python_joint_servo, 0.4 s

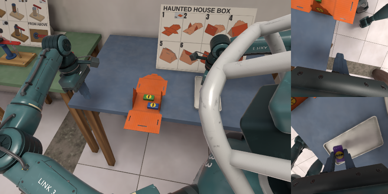R joints 110 46 -110 109 -79 81 19, 435 -194 69, 0 0 -100, 66 -75 0, 25. L joints 94 41 -81 70 99 -102 -91, 543 259 129, -9 -14 -99, -84 54 0, 0. Torso joints 256. Base. Camera 30 216 627, 63 -22 -74, -37 -93 -3
right.servo_j([1.914, 0.810, -1.915, 1.906, -1.379, 1.406, 0.325])
right.gripper.move(0.025)
left.servo_j([1.647, 0.712, -1.420, 1.228, 1.731, -1.785, -1.585])
left.gripper.move(0.000)
torso.move(0.256)
base.move(0.000, 0.000, 0.000)

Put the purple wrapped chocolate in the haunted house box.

right.servo_j([1.956, 0.561, -1.840, 1.720, -1.260, 1.470, 0.287])
right.gripper.move(0.017)
